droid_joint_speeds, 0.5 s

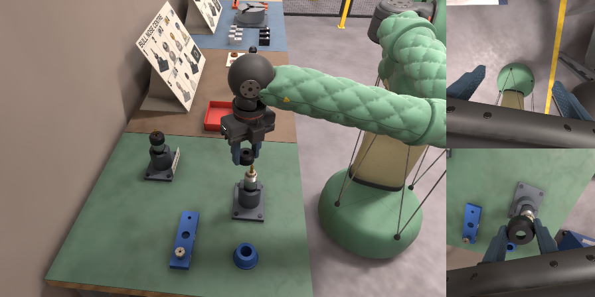R joints 88 -20 75 96 91 104 -123, 760 -548 178, 0 -1 -100, -73 68 0, 41. L joints 105 39 -84 116 -73 99 -101, 636 78 278, 0 0 -100, 0 -100 0, 110. Torso joints 616. Camera 1250 -420 677, -68 -26 -69, -35 94 -1

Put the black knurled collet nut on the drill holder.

[-0.01, -0.05, -0.01, 0.03, 0.00, 0.01, -0.61, 0.71, 0.00, 0.00, 0.00, 0.00, 0.00, 0.00, 0.00, 0.00, 0.000]
